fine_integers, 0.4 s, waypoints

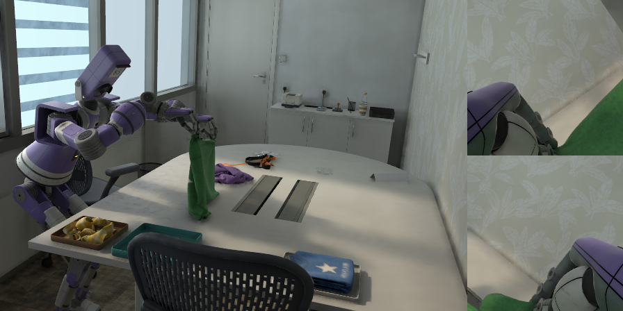R 656 -119 374, 53 8 -84, 83 13 54, 0, tips 16 40 125, 22 51 126, 8 52 126, -12 47 122. L 651 170 293, 54 -4 -84, -84 7 -54, 0, tips 15 -39 125, 21 -52 126, 7 -52 125, -12 -46 122. Base. Camera 1245 -1916 782, -22 94 -26, 97 24 6
65577,-11908,37414,17609,20600,5983,0,1559,4037,12505,2236,5105,12593,799,5175,12553,-1247,4727,12203,65089,17014,29310,-18292,19830,-5803,0,1539,-3863,12498,2134,-5168,12606,679,-5205,12548,-1247,-4644,12199,0,0,0

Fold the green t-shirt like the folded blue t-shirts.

61708,-11765,34065,17848,20946,5504,0,2150,8627,9595,1737,2215,10992,471,3811,11762,-1247,4763,12201,61353,17002,25841,-18511,20231,-5397,0,2162,-8487,9566,1764,-2270,11006,482,-3799,11749,-1247,-4640,12200,-14,-16,1
